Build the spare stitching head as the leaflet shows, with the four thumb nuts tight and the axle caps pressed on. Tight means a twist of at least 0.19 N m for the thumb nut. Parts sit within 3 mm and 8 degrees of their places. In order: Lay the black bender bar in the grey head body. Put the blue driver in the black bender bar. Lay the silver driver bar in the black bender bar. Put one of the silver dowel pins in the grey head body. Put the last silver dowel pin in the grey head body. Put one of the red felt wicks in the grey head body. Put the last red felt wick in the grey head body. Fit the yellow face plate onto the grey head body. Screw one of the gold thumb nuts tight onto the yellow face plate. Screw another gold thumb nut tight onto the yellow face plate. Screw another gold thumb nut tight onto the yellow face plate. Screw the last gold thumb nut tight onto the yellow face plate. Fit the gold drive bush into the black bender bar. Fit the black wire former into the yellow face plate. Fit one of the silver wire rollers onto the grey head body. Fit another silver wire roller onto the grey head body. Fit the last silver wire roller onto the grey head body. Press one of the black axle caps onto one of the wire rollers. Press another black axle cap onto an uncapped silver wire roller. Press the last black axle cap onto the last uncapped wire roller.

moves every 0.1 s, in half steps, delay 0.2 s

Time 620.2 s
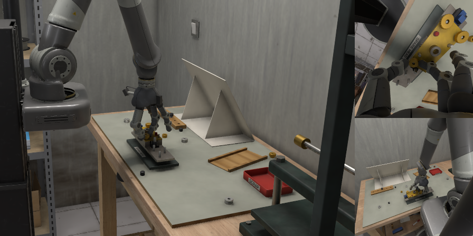C519 R479653652499600502557499582024t500475675i530598674m500522677r470599674e441495632

Ri500526483m500501500r500525483
Rt500503499i500524485m500496499r500522485
Rt500506498i500510493m500491497r500510493
Rt500509497i500496503m500487496r500492506
Ri500492506r500492506
Rt500508498i500492506r500492505
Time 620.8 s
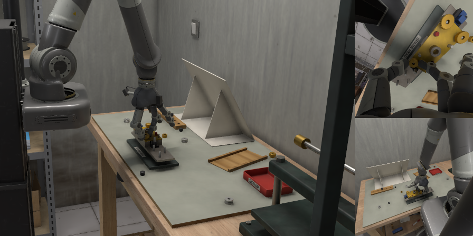C519 R479653652499600502558499582020t500476675i530618663m500520677r470618662e441495632

R498500499500506500500i500492505r500492505
R498500499500516500500i500492505r500492505
R500500500500530500500i500492505m500488496r500492505
R500500500500544500500i500492504r500492504
R500500500500556500500r500493504
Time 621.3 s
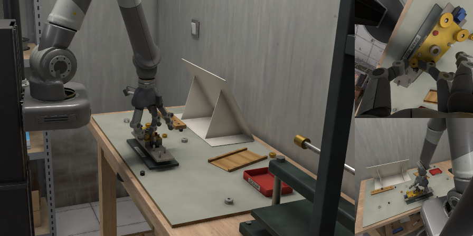C519 R479653652499600502565499576019t500477675i530606671m500520677r470604671e440495633

R500500500499564502500i500496502r500494503
R500500500499564502500i500495502
R500500500500560500500
R500500500500548500500
R500500500500534500500e492502514
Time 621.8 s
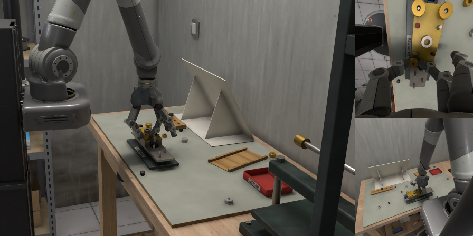C519 R478653651500600502596500529019t500477675i530597675m500519677r470596676e438495637

R500500500500520500500
R499500502500508500500
hold
hold
Rt500504499m500494498
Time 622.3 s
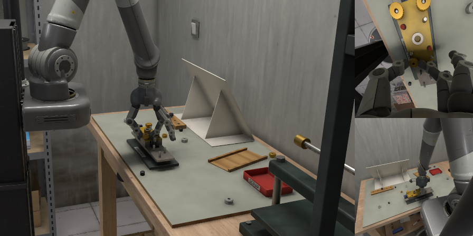C519 R478653650500600502600500506019t500477675i530595676m500519677r470595676e437495639

Rt500499500m500499500
R500500500500494500500t500498500m500501500
R500500500500484500500m500501500
R500500500500470500500
R500500500500456500500
R500500500501444498500
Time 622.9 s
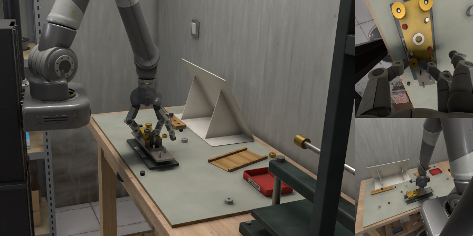C519 R478653651500600502599500515023t500475675i530595676m500522677r470595676e438495638

R500500500501434498500
R500500500500434500500
R500500500500440500500
R501500498500452500500
R501500498500466500500t500501500
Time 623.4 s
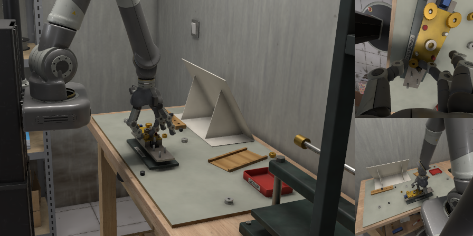C519 R478653652500600502575499567024t500475675i530595676m500522677r470595676e440495634

R500500500500480500500
hold
hold
Rt500499501i500530481m500498501r500529481
Rt500502500i500529482m500497500r500528482
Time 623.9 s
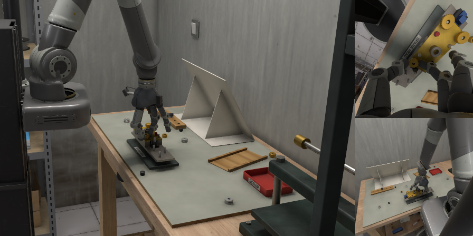C519 R479653652499600502557499582023t500475675i530595676m500522677r470595676e441495633

Rt500506498i500515490m500491497r500516490
Rt500510497i500497502m500487495r500494504
Ri500492506r500492506
R498500499500510500500i500492506m500488496r500492506
R498500499500524500500i500492505m500487496r500492505
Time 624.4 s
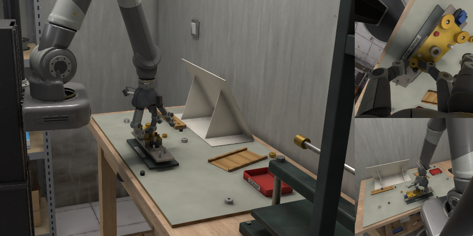C519 R479653652499600502558499582020t500476675i530618663m500519677r470618663e441495633

R500500500500538500500i500492505r500492505
R500500500500550500500t500508497i500492505r500493504
R498498499499560502500i500492505r500493504
R498498499499566502500
R500500500500564500500i500496502r500495502
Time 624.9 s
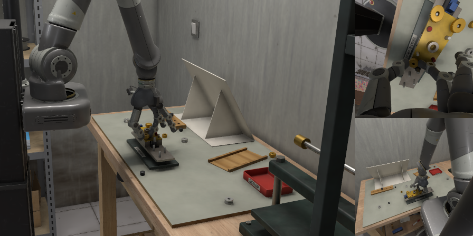C519 R478653652500600502582499558019t500477675i530604672m500519677r470604672e439495635

R500500500500556500500
R500498500500542500500i500498501r500497501
R500498500500526500500i500498501r500496502
R500498500500512500500
hold
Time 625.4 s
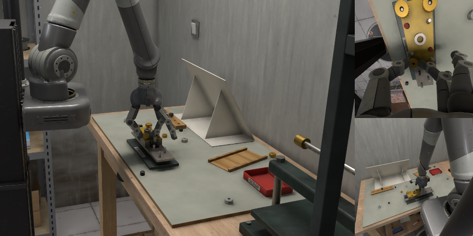C519 R478653651500600502599500512019t500477675i530599675m500519677r470598675e438495638

hold
Rt500506498i500499500m500490496
Rt500502499m500497499
Rt500499500i500501500m500501500
Rt500498500m500502500
hold
R500500500
hold
R500500500500490500500
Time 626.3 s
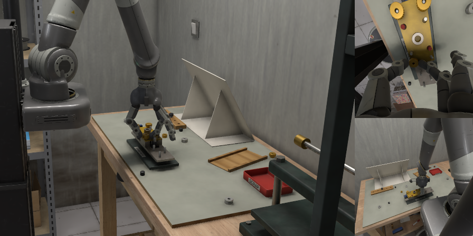C519 R478653650500600502600499506024t500475675i530598676m500522678r470594677e437495638

R500500500500478500500
R500500500500462500500t500501500
R500500500500450500500i500503498m500501500r500504498
R500500500500440500500t500501500i500506496r500508496
R500500500500434500500t500500499m500501500
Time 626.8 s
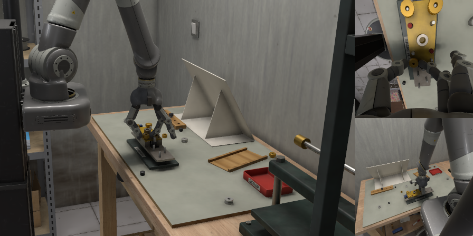C519 R478653651500600502594499534024t500475675i530599675m500522678r470595676e438495636

R500500500500438500500t500500499r500504498
R500500500500446500500t500499500
R500500500500458500500t500500501
R500500500500472500500
R498500499500488500500
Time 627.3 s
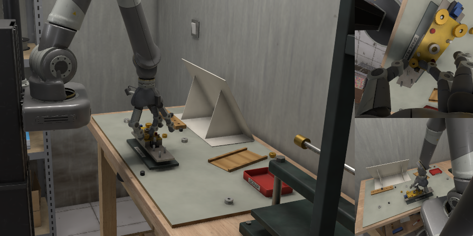C519 R479653652499600502562499578025t500474675i530604672m500523678r470602673e441495633

hold
R500500500500500500500i500501500r500502499
Ri500511493m500501500r500512493
Rt500504500i500520485m500497500r500523484
Rt500503499i500516488m500497499r500518487
